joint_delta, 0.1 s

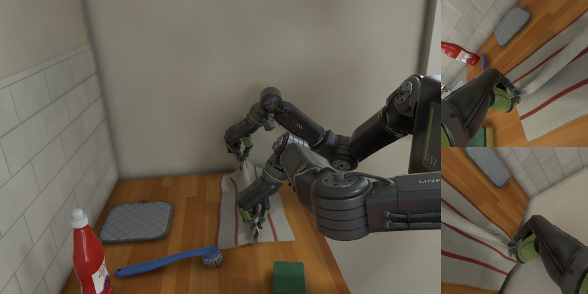R joints 22 38 13 107 -150 95 173, 484 -455 996, 1 -20 -98, 100 0 1, 0, tips 10 28 124, 19 38 121, 6 45 63, -10 43 56, -22 42 51. L joints 81 -11 -94 77 -131 88 -91, 458 -160 943, -9 7 -99, -100 1 9, 0, tips 15 -39 123, 17 -52 124, 7 -45 63, -10 -43 56, -22 -42 51. Torso joints 469. Camera 524 632 1495, 1 -92 -39, -100 2 -7

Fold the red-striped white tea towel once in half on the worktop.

Rt505511497i501495498m500500500r500500500l500500500 L494499496484500481486500t503475488i505523488m500500501r500500500l500500500
